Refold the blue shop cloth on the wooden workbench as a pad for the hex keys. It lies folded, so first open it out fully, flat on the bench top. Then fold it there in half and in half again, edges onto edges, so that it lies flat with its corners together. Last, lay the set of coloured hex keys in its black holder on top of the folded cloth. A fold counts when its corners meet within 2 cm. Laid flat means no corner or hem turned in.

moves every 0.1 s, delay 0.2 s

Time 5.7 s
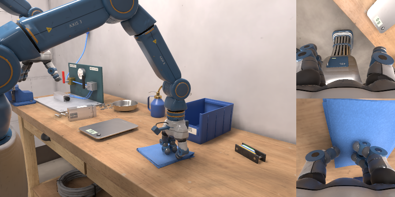C513 R523596437500600501452499588020t500479612i515521615m485522615e479481416 L394538480500600500600500497115t500572616i515429617m485429617e354450423

R500501500
R500502500t500500501i500499501m500500501
R500503499t500501500
Rt500508497i500493497m500493497
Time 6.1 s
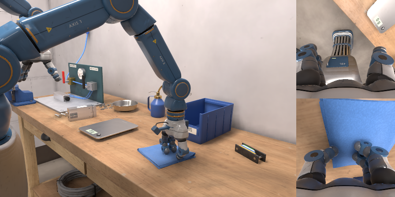C513 R523596438500600501452499588031t500473615i515527617m485527617e479481416 L394538480500600500600500497115t500572616i515429617m485429617e354450423

Rt500513494i500489495m500488495
Rt500513494i500488495m500488495
Rt500510495i500490496m500490496
R500501500t500507497i500493497m500493497
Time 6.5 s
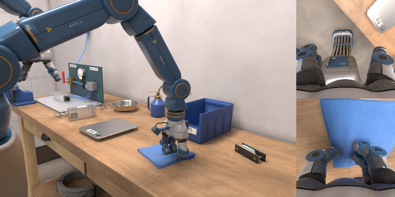C513 R523596437500600501452499588015t500482612i515520614m485519614e479481416 L394538480500600500600500497115t500572616i515429617m485429617e354450423

R500501500t500504499i500495499m500495499
R500501500t500500502i500499501m500499501
R500501500t500490508i500508506m500508506
R500502500t500490507i500508505m500508505
